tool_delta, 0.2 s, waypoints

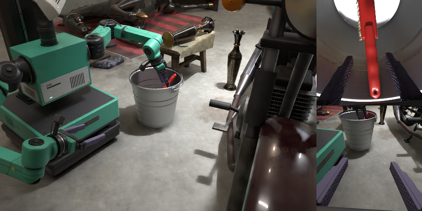R -229 600 773, 47 33 82, 85 7 -52, 80. L 41 714 1344, 32 93 15, -42 0 91, 62. Camera 921, 0 54 84, 100 0 0

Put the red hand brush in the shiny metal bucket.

R500500500 L493500463500500500500
